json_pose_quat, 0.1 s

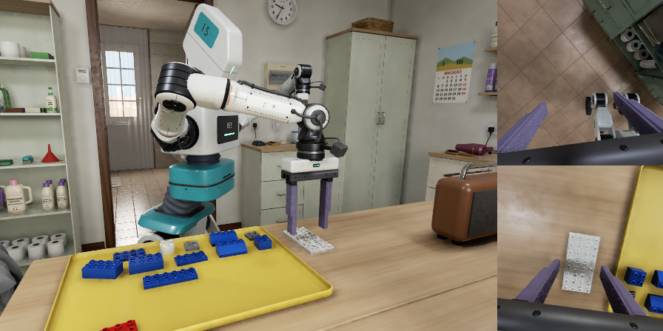R 490 -344 41, 0 0 -100, -75 -66 0, 78. L 368 301 217, 0 -1 -100, 15 -99 1, 128. Base. Camera 570 -1047 315, -31 93 -18, 95 31 1
{"right": {"position": [0.490, -0.344, 0.041], "rotation": [0.000, 0.911, -0.412, 0.002], "gripper": 0.078}, "left": {"position": [0.368, 0.301, 0.217], "rotation": [0.003, 0.997, 0.076, 0.000], "gripper": 0.128}, "base": [0.000, 0.000, 0.000]}

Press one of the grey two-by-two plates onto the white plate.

{"right": {"position": [0.473, -0.347, 0.060], "rotation": [0.000, 0.915, -0.404, 0.002], "gripper": 0.060}}
